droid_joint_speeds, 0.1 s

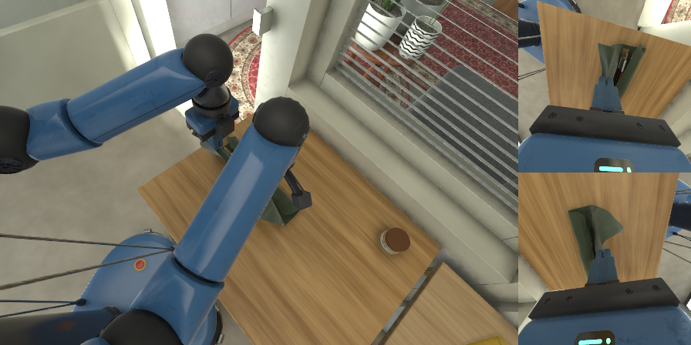R joints -20 11 98 0 -110 -73, 473 -74 167, -1 1 -100, -100 -5 1, 2. L joints -20 10 100 0 -110 -66, 462 77 168, -1 1 -100, 100 7 -1, 2. Torso joints 785. Base. Camera 293 -200 679, 35 27 -90, 76 -65 9

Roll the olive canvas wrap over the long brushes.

[0.10, 0.37, -0.47, 0.00, 0.10, -0.10, 1.00, 0.13, 0.39, -0.50, 0.00, 0.11, -0.13, 1.00, 0.000, 0.000, 0.000, 0.00]
